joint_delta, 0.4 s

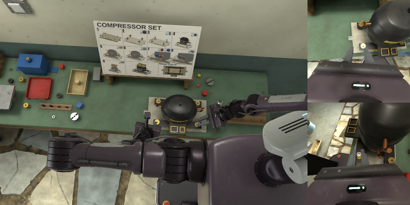R joints 63 24 -124 88 -10 11 -135, 323 73 70, -17 72 -67, 97 23 0, 12. L joints 21 90 -98 127 25 -29 -113, 292 305 130, 56 -10 -82, -17 -98 0, 32. Torso joints 940. Base. Camera -15 275 1339, 32 2 -95, 5 -100 0

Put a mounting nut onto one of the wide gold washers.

R496498499494502502498497 B500500500
